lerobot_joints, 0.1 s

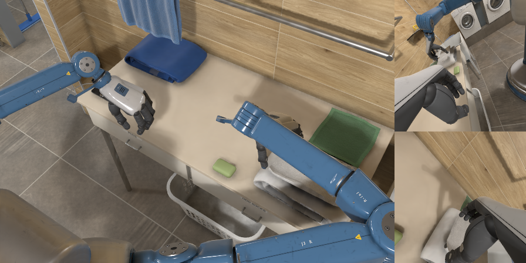R joints 44 100 -40 131 62 -94 75, 482 -616 1017, -19 -14 -97, 69 -72 -4, 112, tips 21 0 177, 30 133 178, 6 133 178, -17 134 173, -39 135 152. L joints 98 13 -92 79 -51 70 121, 661 -158 1044, 0 0 -100, 50 87 0, 32, tips 21 -40 176, 30 -93 178, 6 -93 178, -18 -94 172, -39 -96 156. Torso joints 311. Camera -199 -312 2051, 62 -5 -79, -16 -98 -7
{"right_j1.pos": 44.2, "right_j2.pos": 100.3, "right_j3.pos": -39.7, "right_j4.pos": 131.2, "right_j5.pos": 61.9, "right_j6.pos": -94.0, "right_j7.pos": 74.6, "right_grip.pos": 82, "right_thumb_x.pos": 21.2, "right_thumb_y.pos": 0.1, "right_thumb_z.pos": 177.0, "right_index_x.pos": 30.0, "right_index_y.pos": 133.5, "right_index_z.pos": 177.7, "right_middle_x.pos": 5.7, "right_middle_y.pos": 132.7, "right_middle_z.pos": 178.0, "right_ring_x.pos": -17.4, "right_ring_y.pos": 133.5, "right_ring_z.pos": 172.8, "right_little_x.pos": -39.5, "right_little_y.pos": 135.3, "right_little_z.pos": 151.8, "left_j1.pos": 98.3, "left_j2.pos": 12.9, "left_j3.pos": -91.6, "left_j4.pos": 79.1, "left_j5.pos": -51.4, "left_j6.pos": 70.4, "left_j7.pos": 121.1, "left_grip.pos": 23, "left_thumb_x.pos": 21.3, "left_thumb_y.pos": -39.9, "left_thumb_z.pos": 176.4, "left_index_x.pos": 29.8, "left_index_y.pos": -93.0, "left_index_z.pos": 178.1, "left_middle_x.pos": 5.7, "left_middle_y.pos": -93.3, "left_middle_z.pos": 177.9, "left_ring_x.pos": -17.8, "left_ring_y.pos": -93.6, "left_ring_z.pos": 172.3, "left_little_x.pos": -39.0, "left_little_y.pos": -96.5, "left_little_z.pos": 155.5, "t1.pos": 310.6}

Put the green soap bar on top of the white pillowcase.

{"right_j1.pos": 46.9, "right_j2.pos": 106.7, "right_j3.pos": -43.3, "right_j4.pos": 134.7, "right_j5.pos": 64.5, "right_j6.pos": -83.7, "right_j7.pos": 79.4, "right_grip.pos": 82, "right_thumb_x.pos": 21.2, "right_thumb_y.pos": 0.2, "right_thumb_z.pos": 177.0, "right_index_x.pos": 30.0, "right_index_y.pos": 133.2, "right_index_z.pos": 177.7, "right_middle_x.pos": 5.7, "right_middle_y.pos": 132.9, "right_middle_z.pos": 178.0, "right_ring_x.pos": -17.4, "right_ring_y.pos": 133.7, "right_ring_z.pos": 172.8, "right_little_x.pos": -39.5, "right_little_y.pos": 135.6, "right_little_z.pos": 151.9, "left_j1.pos": 98.3, "left_j2.pos": 12.8, "left_j3.pos": -91.6, "left_j4.pos": 78.9, "left_j5.pos": -51.5, "left_j6.pos": 70.5, "left_j7.pos": 121.1, "left_grip.pos": 24, "left_thumb_x.pos": 21.2, "left_thumb_y.pos": -39.9, "left_thumb_z.pos": 176.4, "left_index_x.pos": 29.8, "left_index_y.pos": -93.0, "left_index_z.pos": 178.1, "left_middle_x.pos": 5.7, "left_middle_y.pos": -93.1, "left_middle_z.pos": 177.7, "left_ring_x.pos": -17.7, "left_ring_y.pos": -93.5, "left_ring_z.pos": 172.2, "left_little_x.pos": -39.0, "left_little_y.pos": -96.6, "left_little_z.pos": 155.5, "t1.pos": 310.5}
